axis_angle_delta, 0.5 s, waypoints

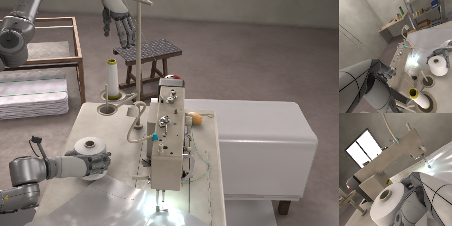R 513 274 92, -50 80 -34, 85 53 0, 100, tips 9 -8 133, 25 109 135, 7 107 136, -11 107 131. L 344 503 375, 0 0 -100, -100 0 0, 104, tips 9 10 133, 25 -112 135, 6 -113 135, -11 -113 131. Camera 1454 -293 936, -61 59 -53, 67 74 5

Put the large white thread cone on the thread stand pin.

right position: 0.0 0.0 5.2; rotation: 0.51 -0.70 0.51 0.1; gripper: 8.6; thumb: -0.3 4.5 0.1; index: -0.1 -2.5 0.3; middle: 0.0 -1.5 0.0; ring: 0.0 -0.7 0.1
left position: 0.0 0.0 0.0; rotation: 0.65 -0.76 -0.04 0.1
